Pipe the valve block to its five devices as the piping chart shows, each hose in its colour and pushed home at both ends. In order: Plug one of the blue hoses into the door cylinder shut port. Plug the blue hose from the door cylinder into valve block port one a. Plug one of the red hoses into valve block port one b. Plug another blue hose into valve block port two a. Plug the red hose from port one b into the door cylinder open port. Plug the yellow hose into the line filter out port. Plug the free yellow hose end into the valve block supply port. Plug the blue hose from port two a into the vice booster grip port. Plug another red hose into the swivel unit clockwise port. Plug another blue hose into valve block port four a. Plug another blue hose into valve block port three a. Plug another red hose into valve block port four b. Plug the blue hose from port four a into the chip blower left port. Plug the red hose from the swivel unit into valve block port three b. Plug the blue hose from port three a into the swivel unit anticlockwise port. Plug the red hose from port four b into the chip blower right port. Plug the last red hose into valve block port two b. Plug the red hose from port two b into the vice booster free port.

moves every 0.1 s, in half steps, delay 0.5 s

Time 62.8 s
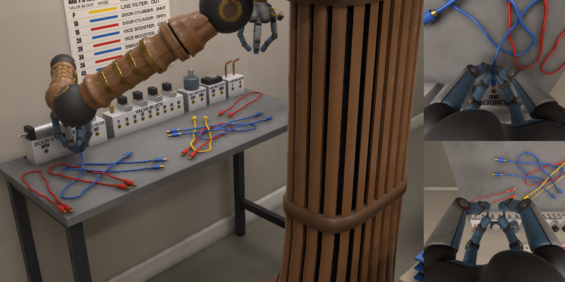C524 R539623757492599508400492504033t500474678i526500679m500526679r474500679e636602739 L379680660500600499496499400000t500509680i514498681m504489674r489500675e413608562

L494498505
L496496505
L496494505t500480488i471502482m496513492r514500491
L496496505t500478485i467502478m496517489r517500488
Lt500475483i464502475m496520486r521500485
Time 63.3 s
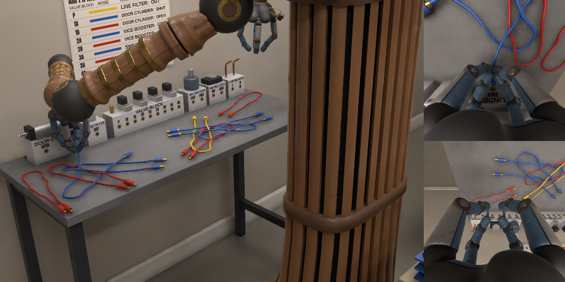C524 R539623757492599508400492504033t500474678i526500679m500526679r474500679e636602739 L376680662501600499496499400000t500509680i514498681m504489674r489500675e412606564

Lt500473481i460502471m496524483r524500483
Lt500470479i457502468m496526481r527499480
L502496501502500501500t500469478i456502466m496528479r528499478
L504494501508500507500
L506492502515500513500
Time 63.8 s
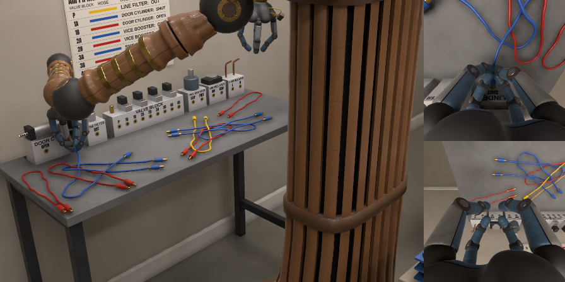C524 R539623757492599508400492504033t500474678i526500679m500526679r474500679e636602739 L375680663501600499496499400000t500509680i514498681m504489674r489500675e412606566

L503492503511500512500
L500494506507500506500
L496496507
L493496508
L493494510
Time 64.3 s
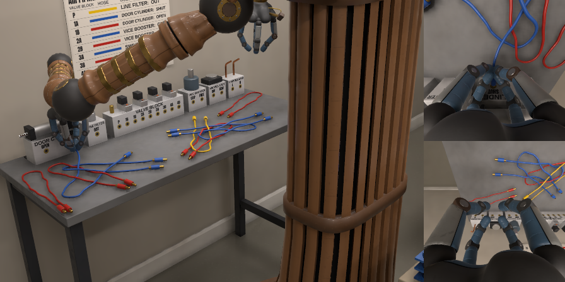C524 R539623757492599508400492504033t500474678i526500679m500526679r474500679e636602739 L375680664499600501496501400000t500508680i513498681m504490674r490501674e412607564

L490494512
L490494512t500469477
L490494512
hold
Li456502465r528498478
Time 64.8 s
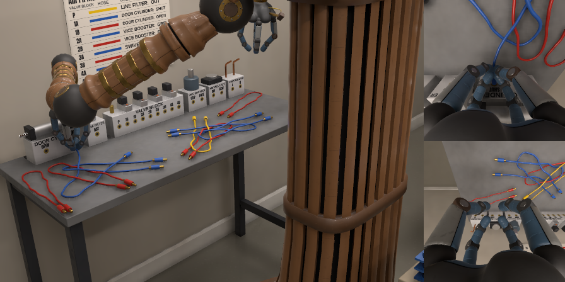C524 R539623757492599508400492504033t500474678i526500679m500526679r474500679e636602739 L375679665494600506496506400000t500508680i513498681m504490674r490502674e413608561

hold
hold
hold
L499492502t500473480i460502469m496523482r525498481
L502492499t500493493i479502484m496508493r509498492
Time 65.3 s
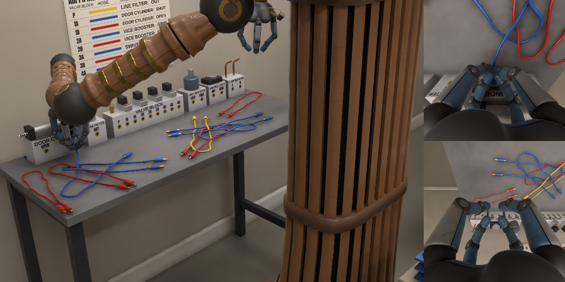C524 R539623757492599508400492503033t500474678i526500679m500526679r474500679e636602739 L375679666495600505496505400000t500509680i514498681m504491674r490502674e413608563

L502494499t500510497i504502496m496490503r491498502
L503490497t500515500i512501498m496483505r484498504
L507474492500500500500t500518500i513501499m496481506r485497505
L516458482499502498500t500510500i510500501m498486504r488498504e488482490
L531454472493508494500t500502500i504500501m499495502r495499502
L547458468492518493500m500501500r499500501
L559470478495534494500
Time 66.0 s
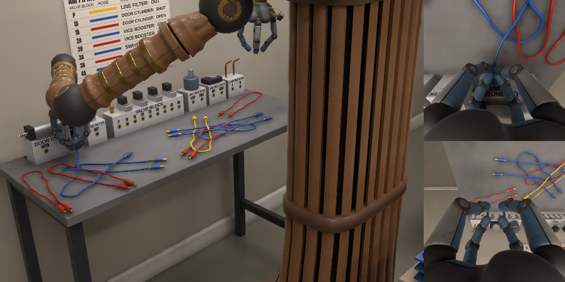C524 R539623758492599508400492504033t500474678i526500679m500526679r474500679e636602739 L375679666494600506496506400003t500512679i515500679m504490673r488503674e413608562

L564480490499546498500
L564488496500550500500i499500500
L561492499504552501500e496490486
L561494499504554499500
L559494499504554499500
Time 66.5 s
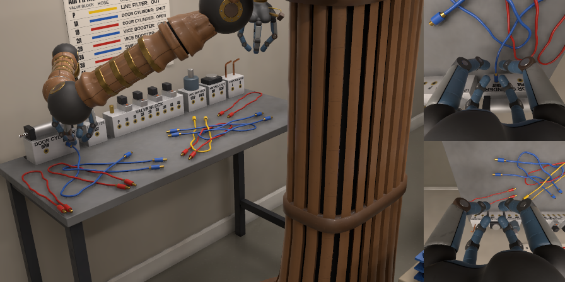C524 R539623757492599508400492504033t500474678i526500679m500526679r474500679e636602739 L381670660497600503489503401036t500527679i527500679m500472679r473500679e411605557

L556494500506552500500
L558496501506552500500
L556496502505550497500
L551496503505546497500
L543496503505540497500
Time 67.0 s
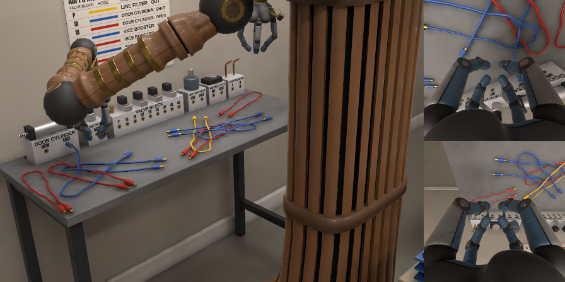C524 R539623757492599507400492504033t500474678i526500679m500526679r474500679e636602739 L398666659498600506445504417034t500526679i526500679m500473679r473500679e411603551

L535496500503534497500e495490503
L527498500502524499500e495490503
L517498499502516499500
L509498498
L504498499501502498500
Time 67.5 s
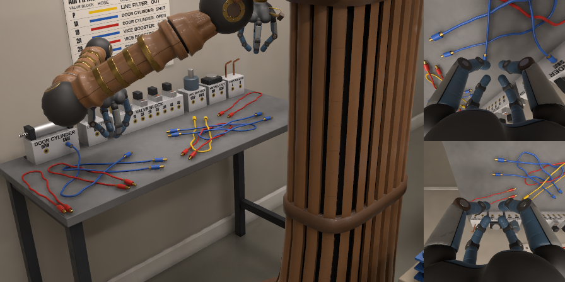C524 R539623757492599508400492504033t500474678i526500679m500526679r474500679e636602739 L413665661502599511412507453034t500526679i526500679m500473679r473500679e411603548

L502498499
L501498498500500500500
L501500498
L499514498497500503500
L499530498493498504500
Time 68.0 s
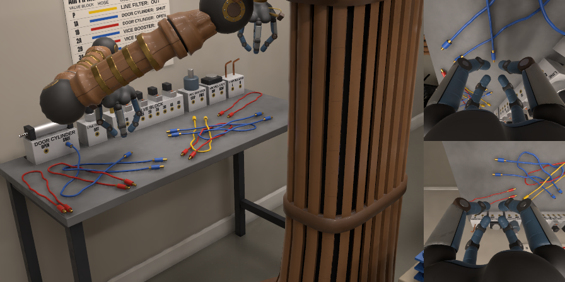C524 R539623757492599508400492504033t500474678i526500679m500526679r474500679e636602739 L420665661506599512404509472034t500526679i526500679m500473679r473500679e410601548

L499546496490496505500
L502558494488494507500
L502562494488496507500
L502558494490496505500
L502546494494498505500
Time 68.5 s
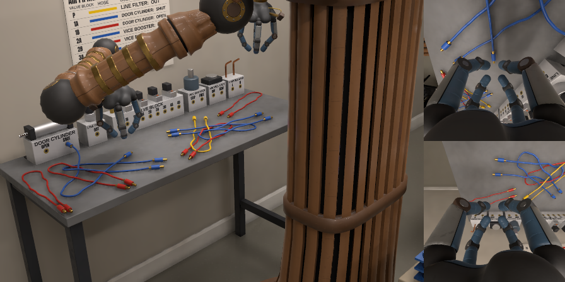C524 R539623757492599508400492504033t500474678i526500679m500526679r474500679e636602739 L420667661505599511404508472034t500526679i526500679m500473679r473500679e410601549

L500534494
L495522488
L494512484
L495504488
hold
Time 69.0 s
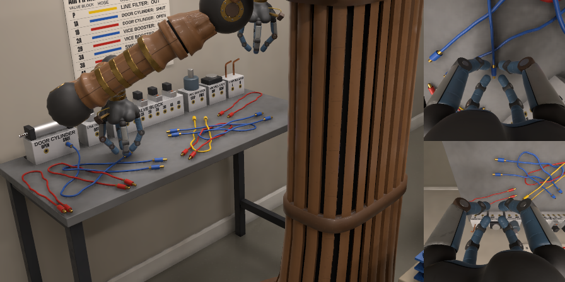C524 R539623757492599508400492504033t500474678i526500679m500526679r474500679e636602739 L420683660501600500405501468034t500526679i526500679m500473679r473500679e412605555

hold
L501500496t500497500i499501501m500503500r503500500
L500500494t500495500i496501501m500505500r505500500
Lt500495500m500505500r506500500
Lt500495500i495501500m500505500r506500500
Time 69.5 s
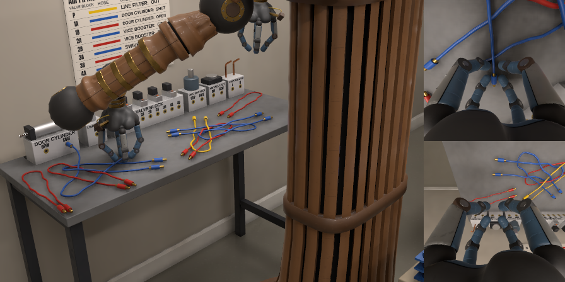C524 R539623757492599508400492504033t500474678i526500679m500526679r474500679e636602739 L418687657500600500405500468033t500526679i525499678m500473679r474500679e413607553

Lt500495500i494501500m500501500r501500500
Lt500495500i494501500
L501502498t500495499i494500499r499500499
Lt500495500i494500500
Lt500495500i494500500
Lt500494500i498501500
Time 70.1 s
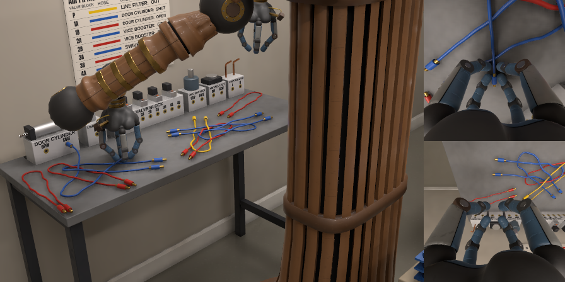C524 R539623757492599508400492504033t500474678i526500679m500526679r474500679e636602739 L418687657500600500405500468023t500520679i522499679m500478679r479500680e413607553

Lt500496498i497501498m500502499
Lt500487492i481501489m500517491r516500492
Lt500478485i467502478m500531481r530500482
L502500499t500471480i458502468m499538473r537499474
L502488499t500474481i461503470m498527480r527499480
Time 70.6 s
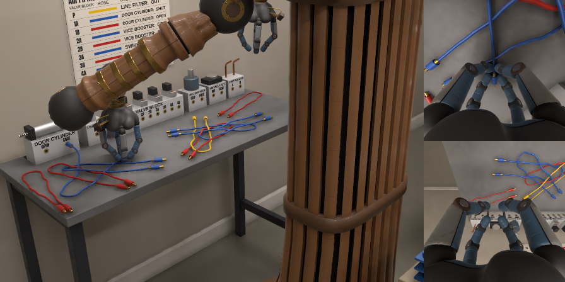C524 R539623757492599508400492504033t500474678i526500679m500526679r474500679e636602739 L418687657500600500405500468018t500514680i515499680m500477679r478500679e413607553

L501476498t500476483i463503473m497524483r523498483
L501464498t500481488i470503481m497517490r516498490e489480503
L503456497t500487492i478503487m497509495r508498495
L503458497i479503488m497508496r508498496
L501468498t500487492r508498495
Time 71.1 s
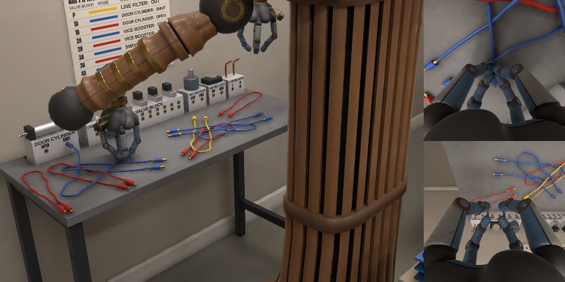C524 R539623757492599508400492504033t500474678i526500679m500526679r474500679e636602739 L418687657500600500405500468001t500510678i513497679m503490673r490502673e413607553

L500480500
hold
hold
hold
hold
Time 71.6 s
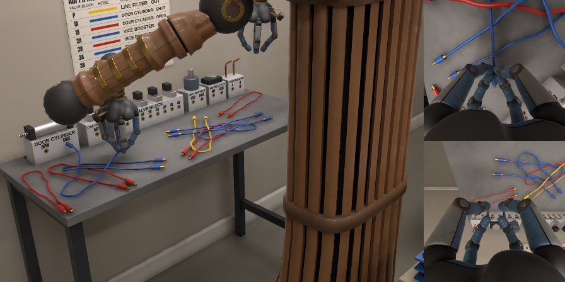C524 R539623757492599508400492504033t500474678i526500679m500526679r474500679e636602739 L418678656499600500405500468002t500511679i513498679m503490674r489502674e411603552

hold
L502498499500498500500
L505498506504490499500
L510498516507482496500
L516498524512472495500
L522498532516464496500t500485491i476502486m498510494r510498494
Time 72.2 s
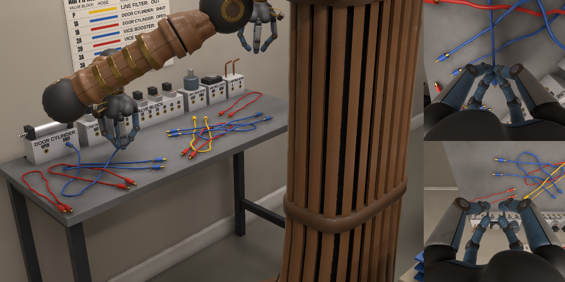C524 R539623757492599508400492504033t500474678i526500679m500526679r474500679e636602739 L418676657500600500405500468002t500511679i513498679m502490674r489502674e410602552

L522498538518458497500t500482489i473502482m498514491r514498491
L523498540518456497500t500480487i469502479m497518488r517498488
L525498541515456498500t500477484i465502475m497521485r521498485
L527498542512456502500t500475482i462502472m498524482r524498482
L529500542508456502500t500473480i459502468m498527479r527498479
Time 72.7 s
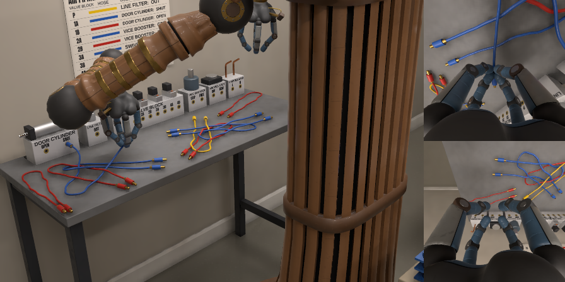C524 R539623757492599508400492504033t500474678i526500679m500526679r474500679e636602739 L421676661502600507412505452002t500511679i513498679m502490674r489502674e412606552

L529498544506454502500e519530548
L526500545504454501500
L526502545500456500500
L521504548496458499500
L512504550494460498500
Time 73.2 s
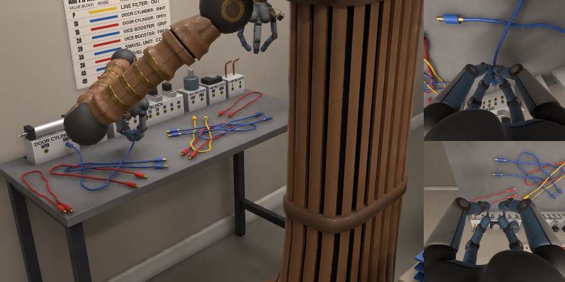C524 R539623757492599508400492504033t500474678i526500679m500526679r474500679e636602739 L427676673497598520439514422001t500511679i513498679m503490674r490502674e420618555

L501506552493466496500
L488508553492474493500
L477510549490484491500t500475482i462502471m497524482r523498482
L470510543492492491500t500474481i461502470m497525481r525498481e494470563
L472510531493496494500t500473481i459502469m497526480r526498480
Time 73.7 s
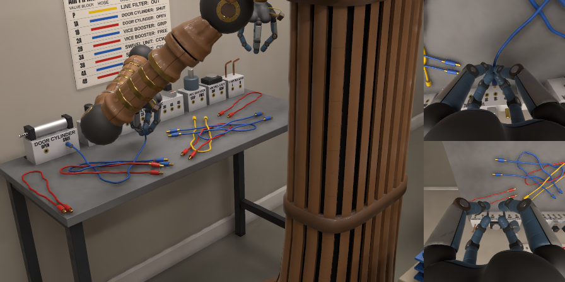C524 R539623757492599508400492504033t500474678i526500679m500526679r474500679e636602739 L433676687490598516477514404001t500510679i513498679m503490673r490502674e425625571

L479506521497500497500
L491502508499500498500
Lt500478485i465502476m497520486r520498486
L499498498502500501500t500483490i473502483m497513492r513498492
Lt500487492i478502487m497508495r508498495
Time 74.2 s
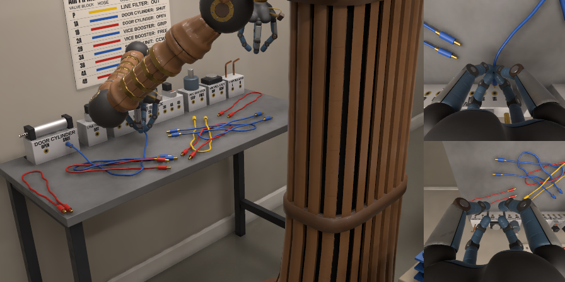C524 R539623758492599508400492504033t500474678i526500679m500526679r474500679e636602739 L428680700495600505496505400000t500510679i513498679m503490673r490502674e426622591

hold
hold
hold
L495496503
L489496507
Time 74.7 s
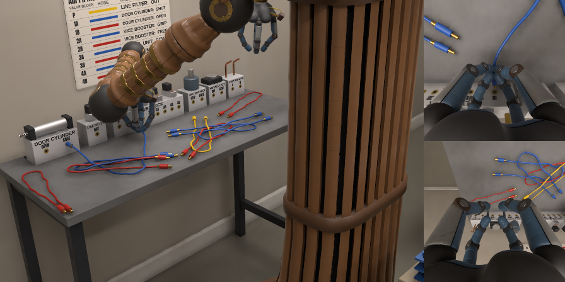C524 R539623757492599508400492504033t500474678i526500679m500526679r474500679e636602739 L427680702496600504496503400001t500510679i514498680m503490674r490501674e426620595

L488498511499500498500
L488498511
L491498510
L492498506m497509495
L495498503
